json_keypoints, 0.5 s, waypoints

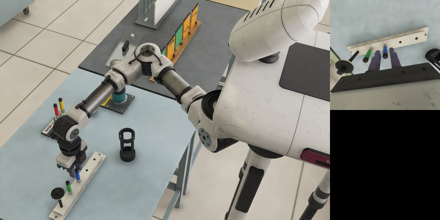R 680 144 89, 0 0 -100, -3 -100 0, 26. Base. Camera 152 759 1205, 23 -66 -72, -93 -37 5
{"arm": {"points": [680.4, 144.2, 208.9, 681.0, 167.3, 88.9, 679.6, 121.5, 88.8]}, "base": [0.0, 0.0, 0.000]}

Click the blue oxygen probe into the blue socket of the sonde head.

{"arm": {"points": [680.2, 144.0, 205.5, 680.6, 154.4, 85.6, 680.0, 134.4, 85.5]}, "base": [-0.7, -0.4, 0.000]}
